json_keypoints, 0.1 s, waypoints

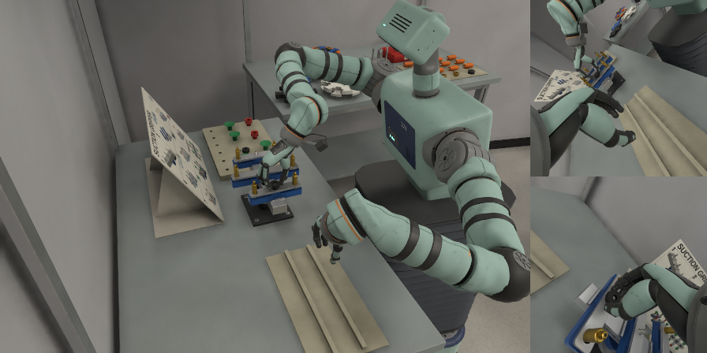R 498 91 128, -1 1 -100, 99 16 0, 18, tips 13 23 104, 18 55 106, 3 54 105. L 442 357 139, 0 0 -100, -13 99 0, 36, tips 13 -15 104, 18 -64 105, 3 -63 105. Base. Camera 656 911 750, -13 -80 -58, -98 18 -3
{"right": {"points": [499.0, 90.8, 248.0, 479.4, 88.3, 128.1, 517.2, 94.6, 127.9], "thumb": [13.4, 23.4, 104.1], "index": [18.5, 54.9, 106.1], "middle": [2.9, 53.7, 104.8]}, "left": {"points": [441.2, 356.5, 259.3, 438.2, 384.2, 139.2, 445.4, 328.9, 139.3], "thumb": [12.7, -15.0, 104.3], "index": [17.9, -63.5, 105.1], "middle": [3.1, -63.2, 105.0]}, "base": [0.0, 0.0, 0.000]}

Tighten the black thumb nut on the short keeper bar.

{"right": {"points": [497.8, 90.9, 248.6, 486.4, 90.7, 128.5, 510.1, 90.3, 128.6], "thumb": [14.7, 36.4, 100.4], "index": [17.3, 43.3, 102.6], "middle": [3.3, 48.8, 103.0]}, "left": {"points": [441.0, 355.8, 260.1, 438.1, 383.1, 140.1, 445.2, 328.6, 140.1], "thumb": [12.9, -14.8, 104.3]}, "base": [0.3, -0.7, 0.001]}
